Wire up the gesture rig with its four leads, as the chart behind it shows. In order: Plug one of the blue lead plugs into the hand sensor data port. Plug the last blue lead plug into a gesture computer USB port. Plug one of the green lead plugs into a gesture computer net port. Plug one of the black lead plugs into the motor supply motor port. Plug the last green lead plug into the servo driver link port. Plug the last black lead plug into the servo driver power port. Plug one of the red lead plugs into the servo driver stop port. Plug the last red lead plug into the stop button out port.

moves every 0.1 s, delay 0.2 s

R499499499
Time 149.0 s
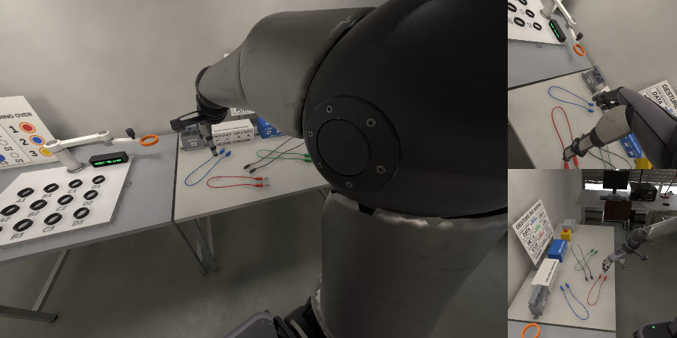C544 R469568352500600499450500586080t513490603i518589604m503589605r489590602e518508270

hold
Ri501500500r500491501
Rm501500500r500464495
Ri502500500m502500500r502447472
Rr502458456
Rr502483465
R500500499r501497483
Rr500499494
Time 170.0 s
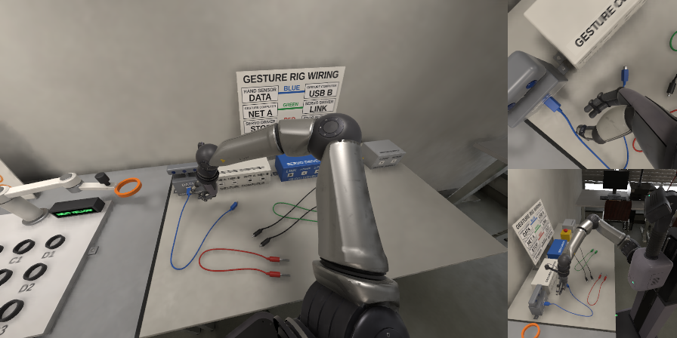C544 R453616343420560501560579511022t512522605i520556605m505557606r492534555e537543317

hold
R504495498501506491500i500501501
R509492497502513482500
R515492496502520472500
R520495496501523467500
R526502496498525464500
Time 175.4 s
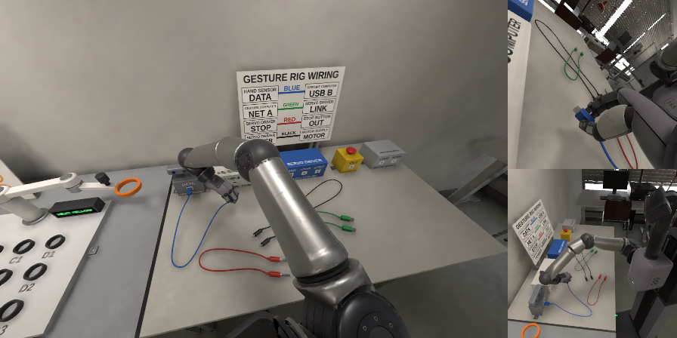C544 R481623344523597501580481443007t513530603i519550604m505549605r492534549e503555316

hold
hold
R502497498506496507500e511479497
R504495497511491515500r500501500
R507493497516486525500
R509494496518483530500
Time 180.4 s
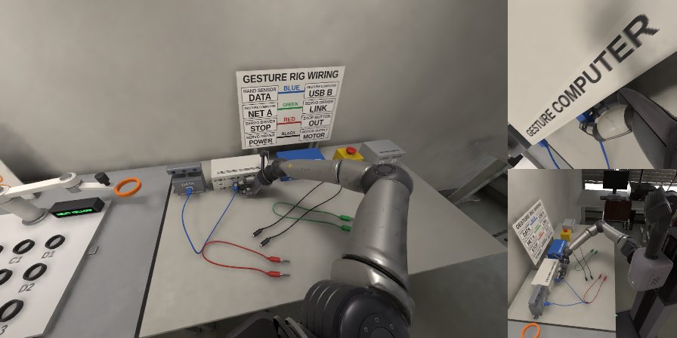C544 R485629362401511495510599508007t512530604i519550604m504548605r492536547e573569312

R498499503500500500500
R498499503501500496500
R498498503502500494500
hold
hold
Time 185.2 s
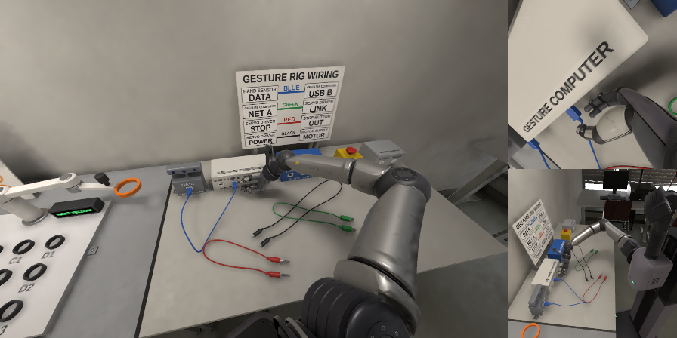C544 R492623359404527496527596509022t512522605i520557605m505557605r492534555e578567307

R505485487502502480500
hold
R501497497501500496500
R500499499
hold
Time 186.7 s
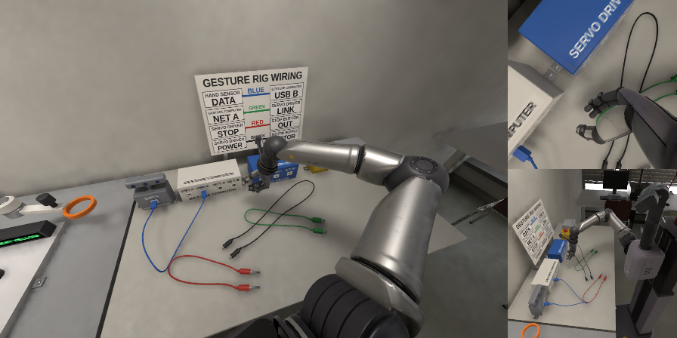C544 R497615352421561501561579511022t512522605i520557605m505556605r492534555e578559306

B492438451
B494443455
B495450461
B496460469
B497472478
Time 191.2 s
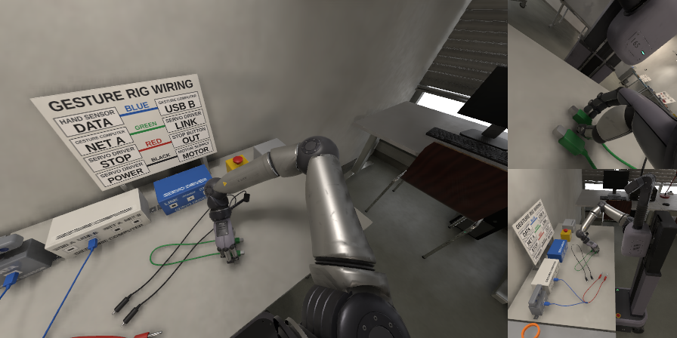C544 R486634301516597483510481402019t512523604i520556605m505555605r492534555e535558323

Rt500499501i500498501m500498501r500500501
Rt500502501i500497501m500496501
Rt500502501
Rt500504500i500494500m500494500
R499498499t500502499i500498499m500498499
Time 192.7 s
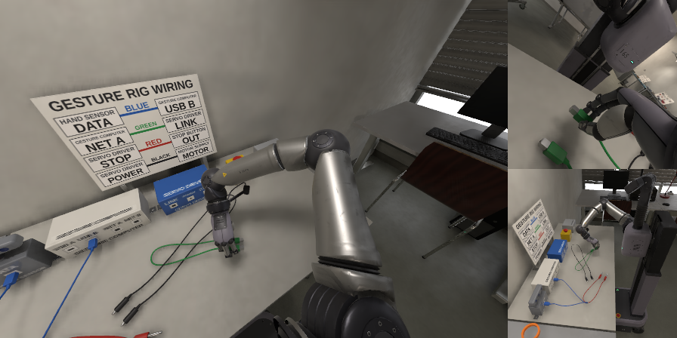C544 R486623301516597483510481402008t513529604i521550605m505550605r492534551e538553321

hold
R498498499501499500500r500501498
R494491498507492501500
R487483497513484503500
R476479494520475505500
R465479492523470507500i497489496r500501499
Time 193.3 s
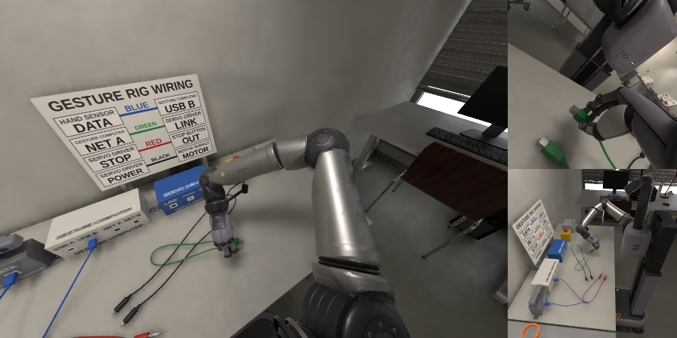C544 R485621300516598487515485402008t513529604i521550605m505550605r492535548e538552321

R457483492525467510500
R452487493524467513500
R450491494523467516500
R449494495521467518500
R450496495519466520500
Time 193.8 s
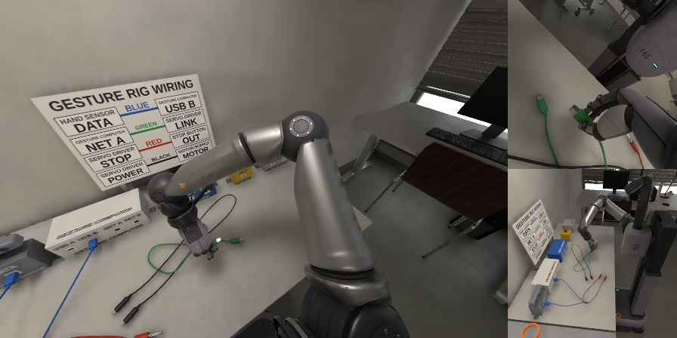C544 R469614299500597524555520419008t513529604i520551605m505550605r492536547e523541315

R451499495517466522500
R453500496515466524500
R453502497513467525500
R451504499510467527500
R448507501507467527500
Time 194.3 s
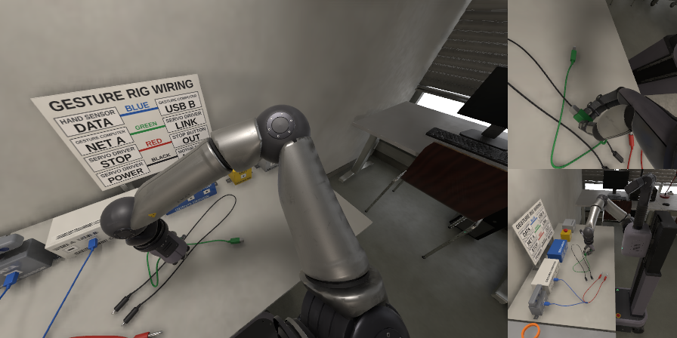C544 R446613298452579537572560466008t513529604i520551605m505550605r492536547e511535309

R448510502504466528500
R448511502502467528500
R450512502499467529500
R450513503497467529500
R453514505494468527500
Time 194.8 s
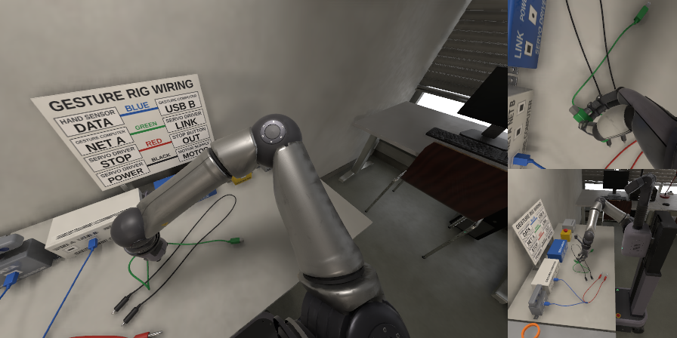C544 R423617298414550508550587501008t513529604i520551605m505550605r492536547e510543313

R457515507492470525500t501520492m500490496
R467516509492474522500
R478516510492479518500
R489512508495487512500
hold
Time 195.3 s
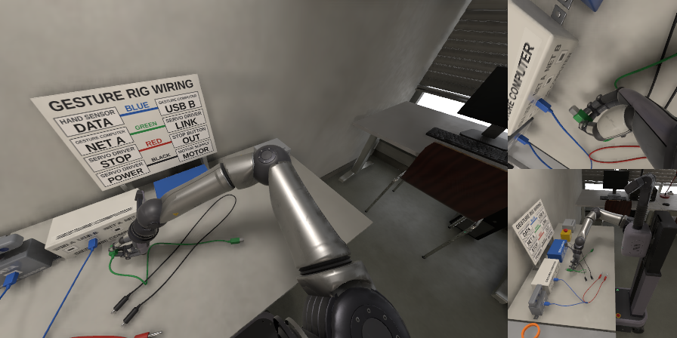C544 R406621299407520469519598507008t512529604i520550605m505550605r492536547e511562320

hold
hold
hold
hold
hold
hold
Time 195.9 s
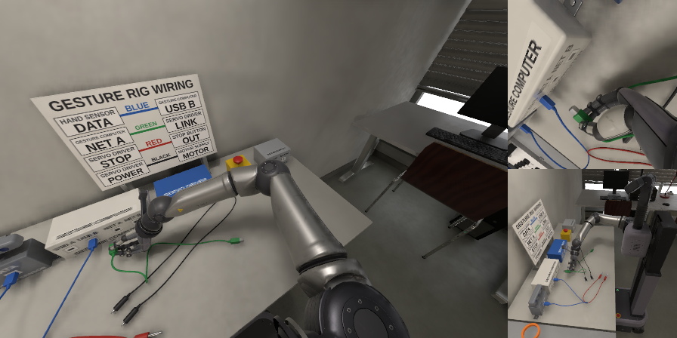C544 R405624300409511461510599504008t512529604i520550605m505550605r492536547e513574322

hold
hold
R500500500
R499502503
R495506509
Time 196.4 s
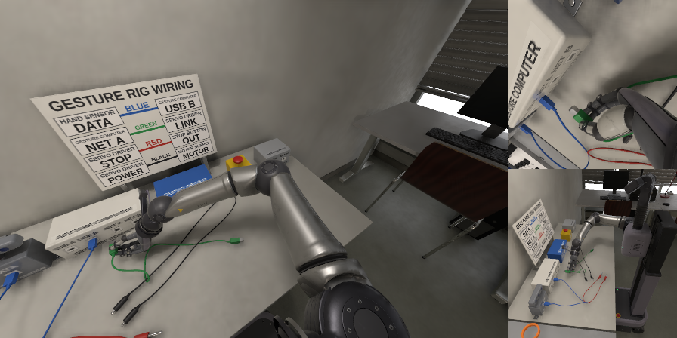C544 R405624300409511461510599504008t512529604i520550605m505550605r492536547e513574322

R491510515499501500500
R488512518
R488510520
R489507518
R491504515
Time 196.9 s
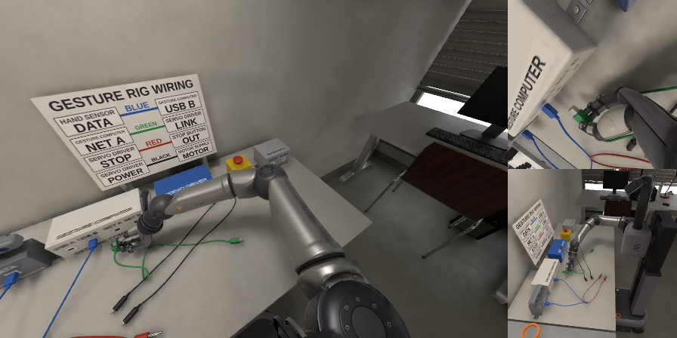C544 R402626305408511461511599503008t512529604i520550605m505550605r492536547e511578322

R494501511
R496500507
R497500505
R496500503
R496500501
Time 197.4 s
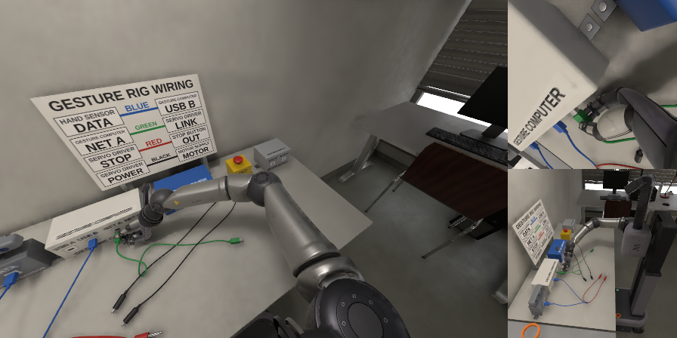C544 R399628311408511461510599503008t512529604i520550605m505550606r492536547e508583320

R497500500
R499499500
R501498501
R502497502
hold
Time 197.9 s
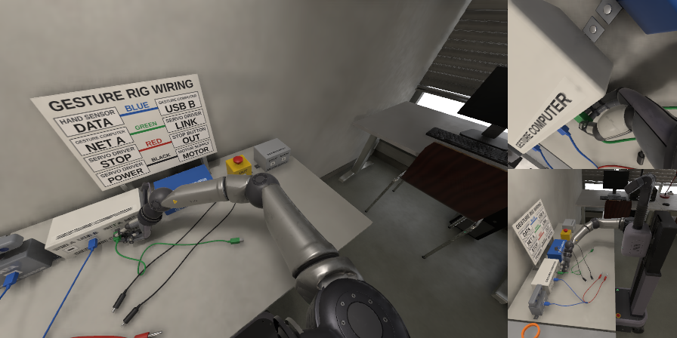C544 R398629312408511461510599503008t512529604i520550605m505550606r492536547e507584320

R500499501499500502500
R498500502
R497500503501500499500
R497499503503501496500
R498499502
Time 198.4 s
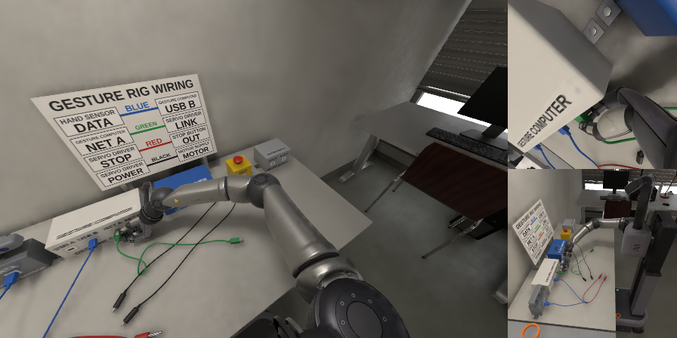C544 R398629313408510461509600502008t512529604i519551605m505550605r492536547e508584320

hold
hold
hold
R498500502498501503500t503523490i498488495m499488494
R497500504497502505500t503525489i498487495m499487493
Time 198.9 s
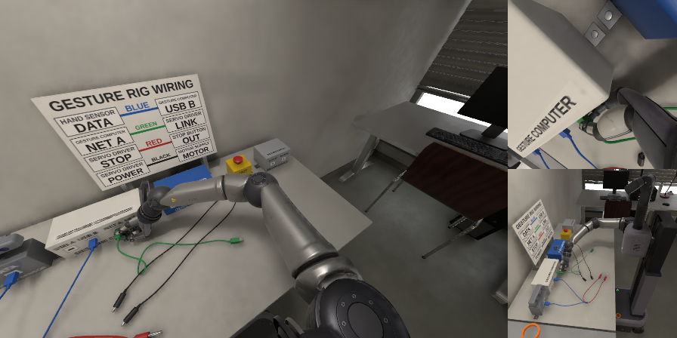C544 R398629314408514462513599505008t512529604i519550605m505550606r492536547e506583320

R496498506499503502500
R495497506502503497500
R495497506501502498500
R495499508499502502500t505525489i499486495
R495499509499502503500
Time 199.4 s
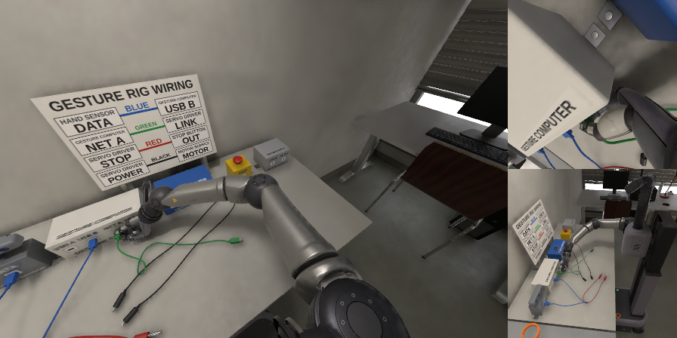C544 R397629314408511463511599503008t510530604i519550605m504550605r492536547e506584320

R494498509501502501500
hold
R496498504
R498499502501500500500
R499499500500498500500
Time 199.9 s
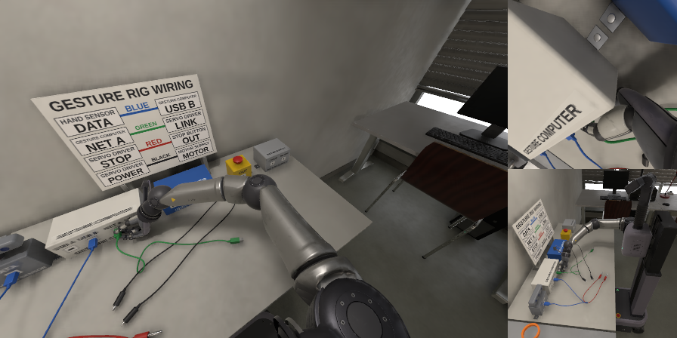C544 R396629316407512465511599503008t510530604i521550606m503551605r492536547e505584320

R501500498
R502500497500497500500
R502500497
R502500497t506525488i496486494
hold
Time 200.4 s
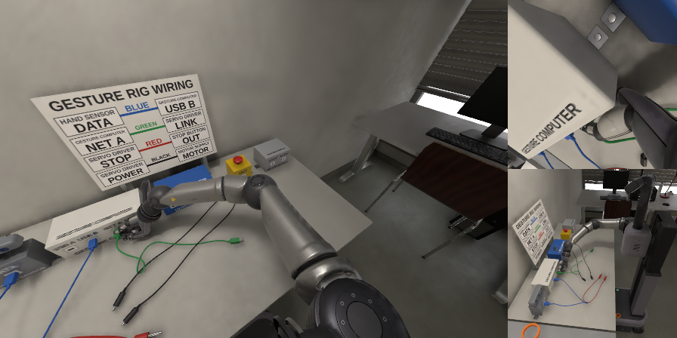C544 R397629315408512463511599503008t511529604i521550605m504550605r492536547e506584319

hold
hold
R500500499500500500500t506535480i498481491m500482490
R500500501t505529486i499485494m500485493
R500500502t501510497i500495498m500495498
Rt500499500i499501500m500501500
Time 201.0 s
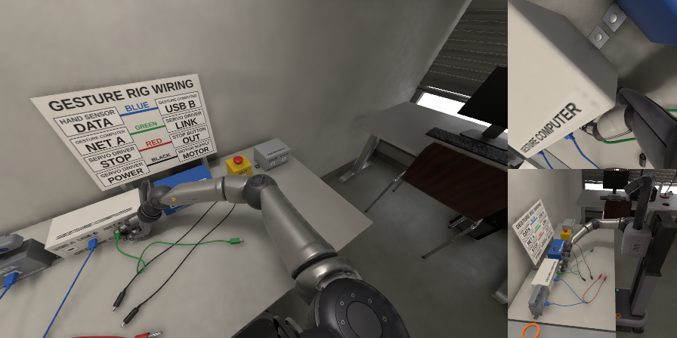C544 R397629315408512462511599503008t512529604i519550605m505550605r492536547e506584319

Rt501498500i499503500m501503500
Rt501497500i499503500m500503500
Rt501497500i499504500m499504500
Rt501494500i500505500m500505500r500499504
Rt501496500i501504500m501506500
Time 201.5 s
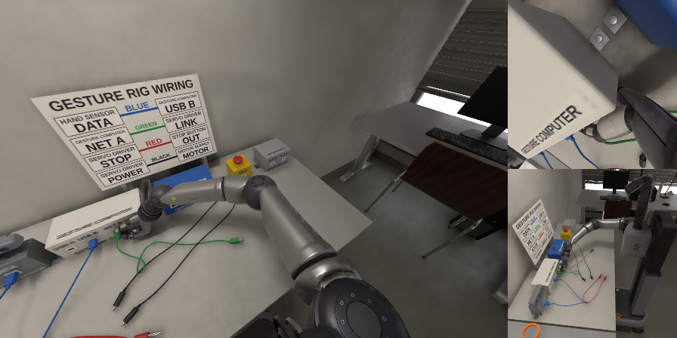C544 R397629315408511462511599503014t511526604i519552605m504553605r492536547e506585319

Rm501506500r500500505
Ri501501500m501506500r500499505
Rm502506500
R504501500m502506501
R508499501m502507501r500500501
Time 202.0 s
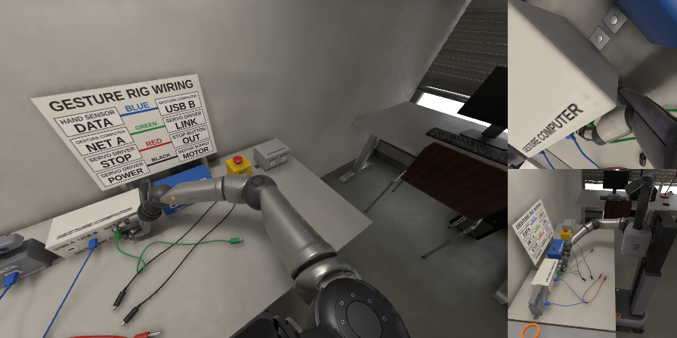C544 R396628315408511462511599503022t513521604i519558605m504555605r492535553e505584319

R514498503r500500501
R518496503501499499500
R520488499505499492500
R521479492511499484500
R523470484517499476500m499498500
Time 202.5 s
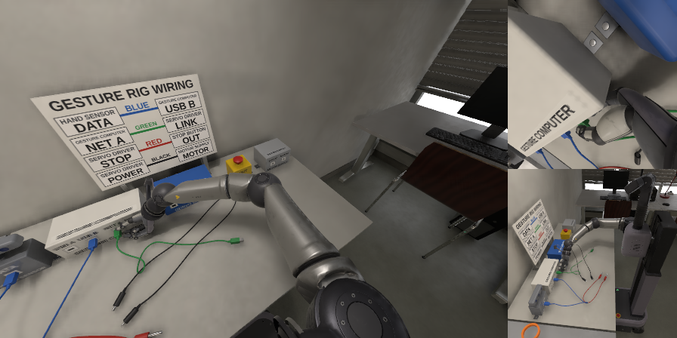C544 R401628316408513462512599504026t513521604i520558605m506561605r492534555e510582321

R525467479520499471500m499496500
R523471479519500472500m499496500
R518477482517500475500
R510486488511500483500
R505493493506500491500
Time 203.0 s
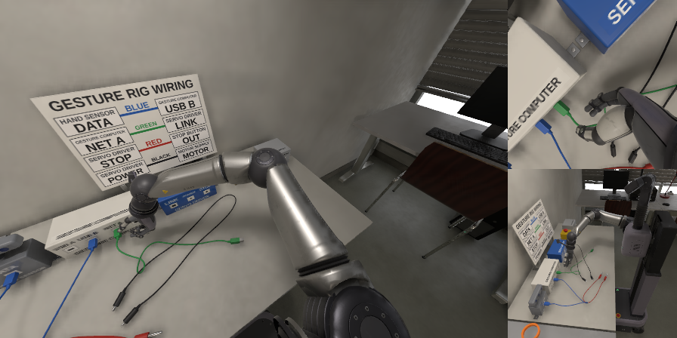C544 R410618311418547467541588523025t513521604i520558605m506559605r492534555e508562319

hold
hold
hold
hold
hold
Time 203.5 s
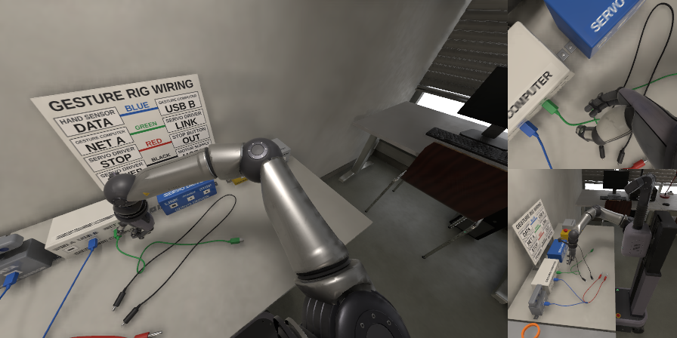C544 R413615308426561472553579531024t513521604i520558605m505558605r492534555e505555316

hold
R499499498
hold
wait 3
R501495497501490497500t500498500i500501500m500501500
R502491493503480495500
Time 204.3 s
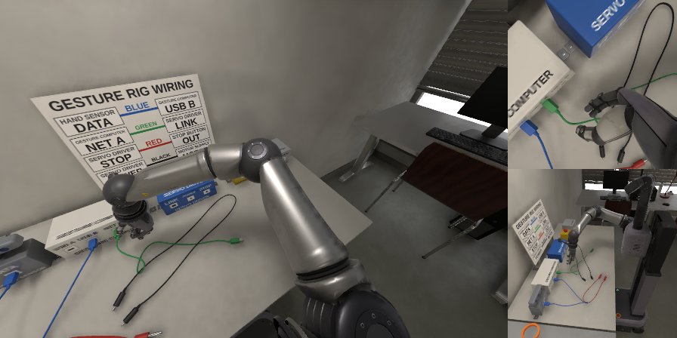C544 R413615308426561472553579532024t513521604i520558605m505558605r492534555e504555316

R503490487505470493500t500499500
R505493482507464492500
R506496478509461492500
R507499475511460492500
R507500473512460493500
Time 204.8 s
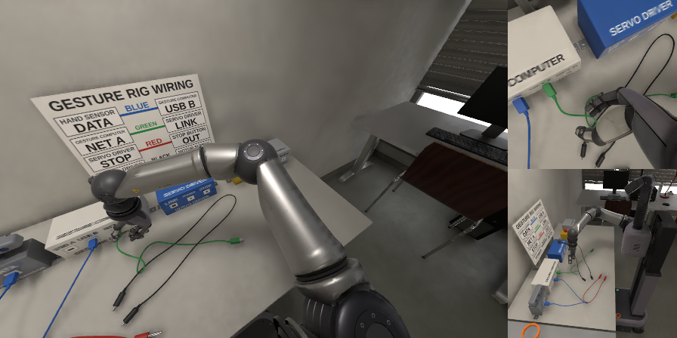C544 R414612303444569454545572553027t512520604i520559605m505559605r492534555e502555315

R508501471513460493500
R509504470515460494500
R510507469516461496500
R510508469517461498500
R510508469517462500500
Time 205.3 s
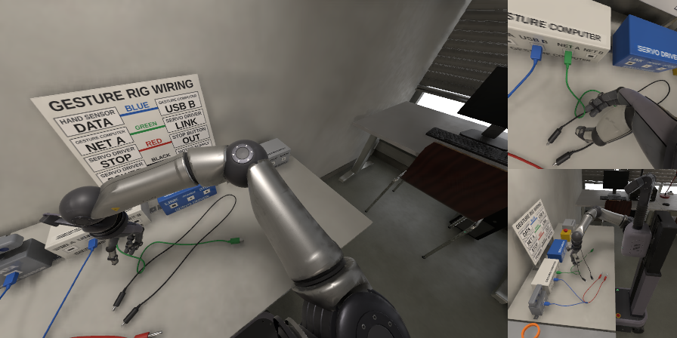C544 R419614291486584447506554584027t512520604i520559605m505559605r492534555e496552310

R511509469518462502500
R512511469518462505500
R513512470518463507500
R513513472518463509500
R512513474517465510500
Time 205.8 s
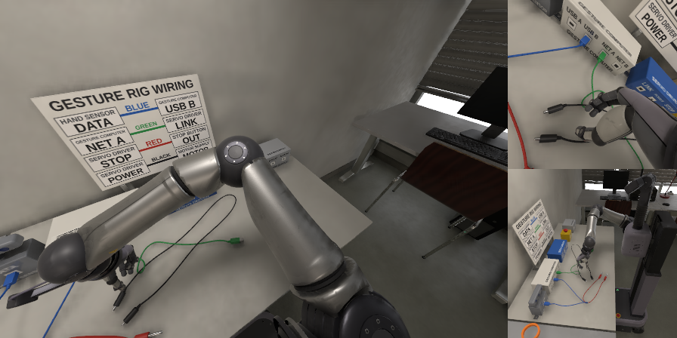C544 R423618280506594467461532586027t512520604i520559605m505559605r492534555e495548308

R510512477515467511500
R508512482512472511500
R506511487509477510500
R503508493505485507500
hold
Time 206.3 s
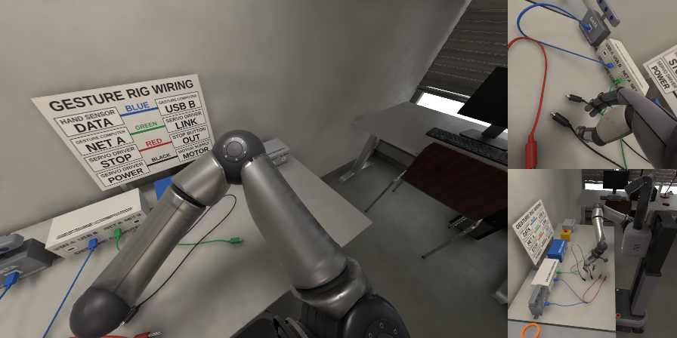C544 R427623271501600492422506562027t512520604i520559605m505559605r492534555e495544306

hold
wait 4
R501500500
hold
hold
R500499500
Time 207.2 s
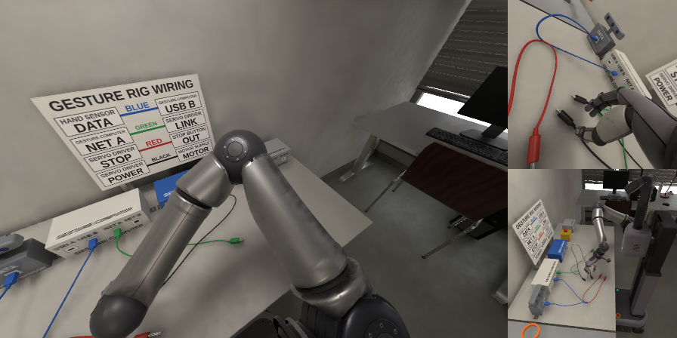C544 R428625270497600495416500554027t512520604i520559605m505559605r492534555e496544306

hold
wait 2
R496509494501498500500
R493518490501497500500
R492525488
R494524491500498500500
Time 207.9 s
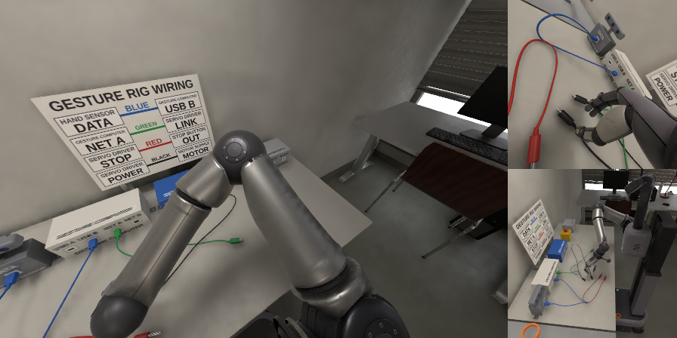C544 R427627269497600495415500553027t512520604i520559605m505559605r492534555e494546305

R497519494
R499513497t500504500i500496500m500495500
R500507499i500498499m500498499
R500504500t501510498i500495499m500495498r500500498
Rt500501500i500499500m500499500r500499500
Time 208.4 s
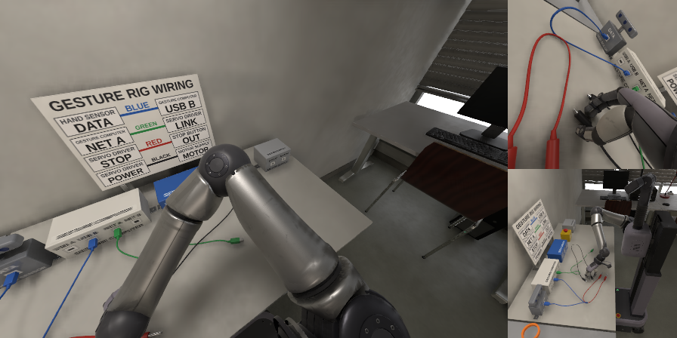C544 R425635267497600495414500551021t513522604i520556605m505556605r492534555e489550304

Rt501507498i500496499m500496499r500500499
Rt499498501i500500501m500500501r500500501
Rt499501501i500497501m500497501
Rt499496501m500497501
R500498499i500495500m500496501
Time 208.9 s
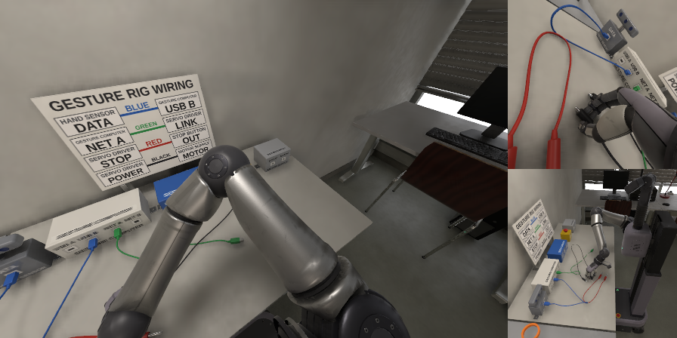C544 R425635267497600495414500551014t513527604i520554605m505553604r492534555e489551304

R500495499i500494500m500495500
R500489499i500494500m500495500
R500481499i500494500m500494500
R500475499t501502500m500498500
R500471499t501512498i499495498m500497498r500500499
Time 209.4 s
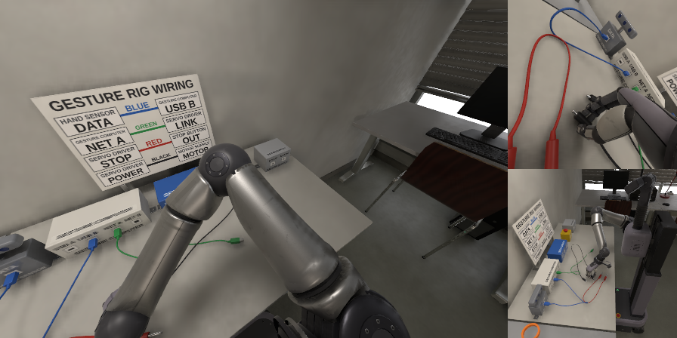C544 R425633266497600495414500551012t512522605i520547606m505547606r492534555e489550304

R499474499t502520494i498493496m499494496r500500497
R500483499t503524491i498491495m499491494
R500492500t503522492i498490495r500500498
Rt503522492i497487495m499489494r500500498
Rr500500498
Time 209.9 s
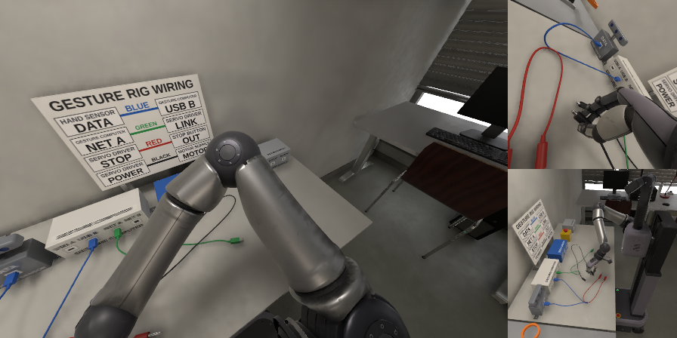C544 R425623266497600495414500551008t512526604i521546606m505547605r492534553e493544304

Rr500500498
R501499501500501499500
R508492509497508495500m500489495r500500498
R519485519494517491500
R533482533490525488500
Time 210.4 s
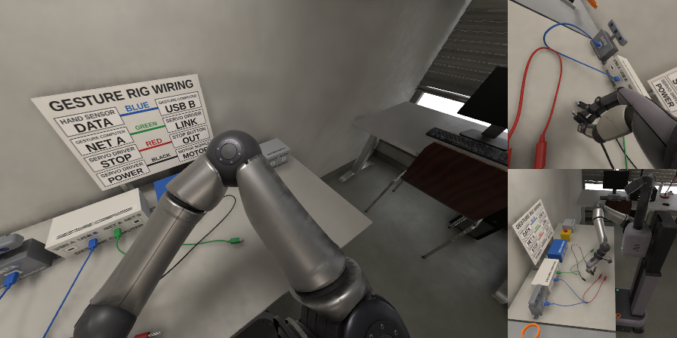C544 R425623267498600495415501552008t512525604i521545606m504546605r492534550e493543304

R546484544488529487500r500501499
R555489552488530488500
R560493555488529489500e567503528
R562496557488528491500r500501499
R563497557489527493500
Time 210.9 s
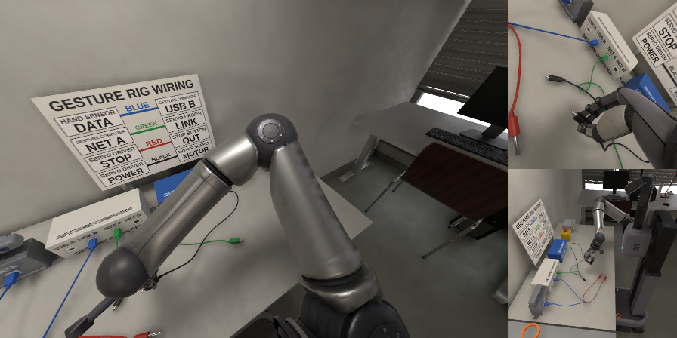C544 R442617282509597479440522577008t512525604i521545606m506546605r492535548e508539310

R563497556490526495500
R563496555492526496500
R563496552493525497500
R563496551495525498500
R564499551496525498500
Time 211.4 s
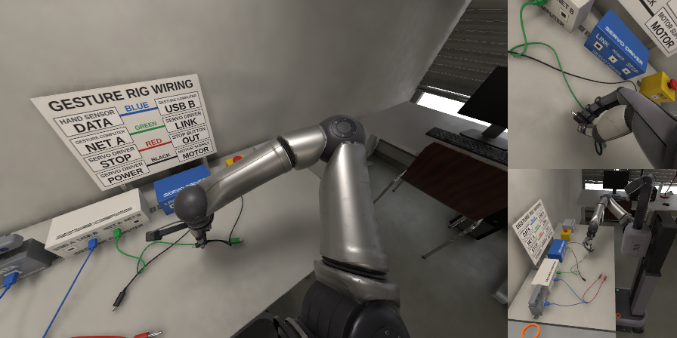C544 R468615306504592461475538589008t512525604i521545606m506546605r492535547e540544317

R564502552498525499500
R564503553500525499500
R563502553501525499500
R561501553503525498500
R559501552505525497500
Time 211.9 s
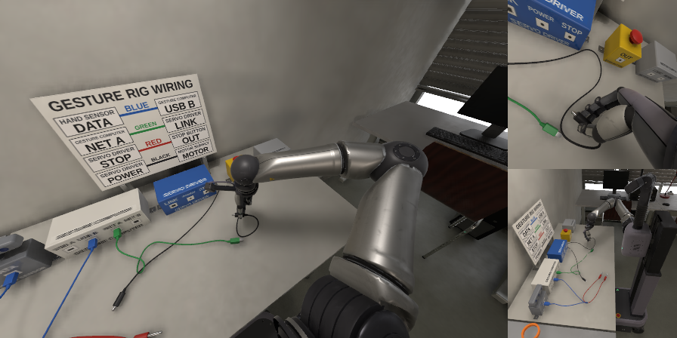C544 R494615327490590458508543590008t512525604i521545606m506546605r492535547e568554311

R558503552507526496500
R557505553508526496500
R557507554509527494500
R557507555510527493500
R557508556511527491500
